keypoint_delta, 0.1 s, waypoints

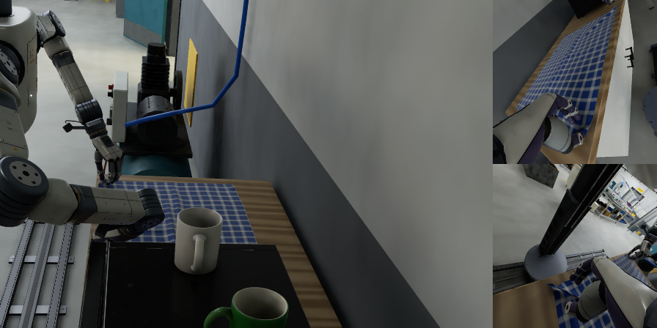R -236 806 1237, 0 100 -1, -77 1 64, 37, tips 15 21 124, 23 73 126, 6 72 125, -10 40 66, -21 39 60. L -354 838 1808, 1 100 0, -82 1 57, 20, tips 15 -29 124, 23 -64 125, 6 -64 125, -10 -41 66, -21 -39 60. Base. Camera 860, 5 38 93, 99 -12 0

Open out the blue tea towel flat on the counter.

R500500499497500506503500499t500499500i500500500m500500500r500500500l500500500 L496503501497500506504500499t500500500i500500500m500500500r500500500l500500500 B500500500
